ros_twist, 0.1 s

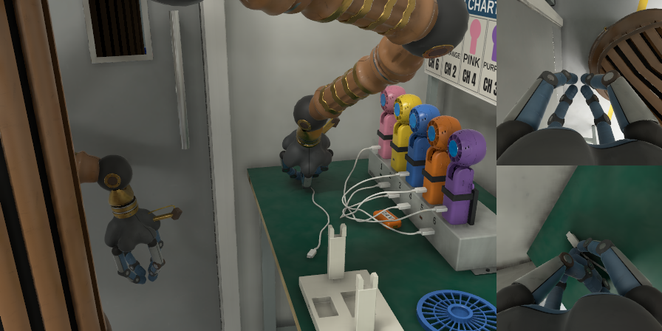R 669 230 816, 34 48 -81, -47 -66 -59, 0, tips 0 35 115, 10 -2 178, -1 -7 140, -10 -2 177. L 205 281 670, 16 0 -99, 34 -94 6, 16, tips 0 18 179, 18 0 178, 0 -18 179, -17 0 178. Base. Camera -193 -755 1386, 52 76 -38, 81 -58 -4

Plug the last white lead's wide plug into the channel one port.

right_twist: {linear: {x: 0.001, y: 0.000, z: 0.003}, angular: {x: 0.00, y: 0.00, z: 0.00}}
right_gripper: {position: 0.000}
right_thumb: {thumb_x: 0.000, thumb_y: -0.001, thumb_z: 0.017}
right_index: {index_x: 0.000, index_y: 0.000, index_z: 0.000}
right_middle: {middle_x: 0.000, middle_y: 0.000, middle_z: 0.000}
right_ring: {ring_x: 0.000, ring_y: 0.000, ring_z: 0.000}
left_twist: {linear: {x: 0.000, y: 0.000, z: 0.000}, angular: {x: 0.00, y: 0.00, z: 0.00}}
left_gripper: {position: 0.016}
left_thumb: {thumb_x: 0.000, thumb_y: 0.000, thumb_z: 0.000}
left_index: {index_x: 0.000, index_y: 0.000, index_z: 0.000}
left_middle: {middle_x: 0.000, middle_y: 0.000, middle_z: 0.000}
left_ring: {ring_x: 0.000, ring_y: 0.000, ring_z: 0.000}
cmd_vel: {linear: {x: 0.000, y: 0.000}, angular: {z: 0.00}}
